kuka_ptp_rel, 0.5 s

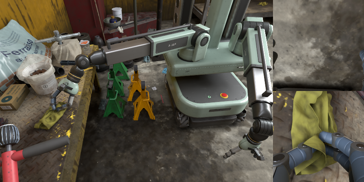R joints 70 92 206 20 -47 24, 386 -896 469, 48 -57 -67, -33 -82 46, 0, tips 0 -6 144, 12 9 145, -12 12 146. L joints -20 72 157 0 -72 110, 566 -18 196, 0 0 -100, 0 -100 0, 126, tips 0 75 145, 12 -74 147, -12 -74 147. Torso joints 106. Camera 916 -546 1024, -73 3 -68, 8 100 -4

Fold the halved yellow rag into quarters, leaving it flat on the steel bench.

R: GRIP(10.1)
R: SET_index({index_x 0.0, index_y 10.3, index_z 3.0})
R: SET_middle({middle_x 0.0, middle_y 8.4, middle_z 2.0})
